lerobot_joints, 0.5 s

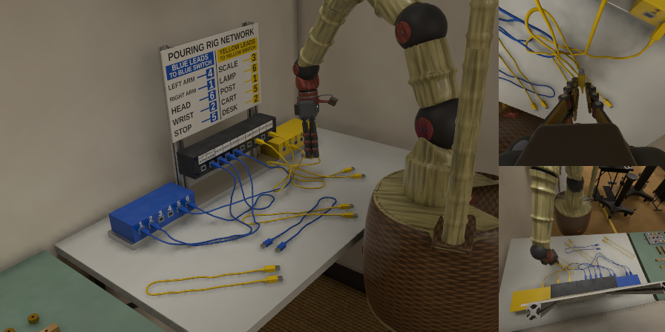R joints 38 26 27 90 2 46 -48, 465 -325 107, -12 12 -99, 16 -98 -13, 14. Torso joints 252. Base. Camera -66 1212 864, 40 -80 -44, -90 -42 -6
{"j1.pos": 37.6, "j2.pos": 25.5, "j3.pos": 27.2, "j4.pos": 89.9, "j5.pos": 1.9, "j6.pos": 46.5, "j7.pos": -48.5, "grip.pos": 10, "t1.pos": 252.0, "forward.pos": 0.0, "left.pos": 0.0, "turn_left.pos": 0.0}

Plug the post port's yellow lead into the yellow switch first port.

{"j1.pos": 41.2, "j2.pos": 33.4, "j3.pos": 25.0, "j4.pos": 81.4, "j5.pos": 5.0, "j6.pos": 49.1, "j7.pos": -39.5, "grip.pos": 6, "t1.pos": 252.0, "forward.pos": -0.1, "left.pos": 0.0, "turn_left.pos": 0.0}
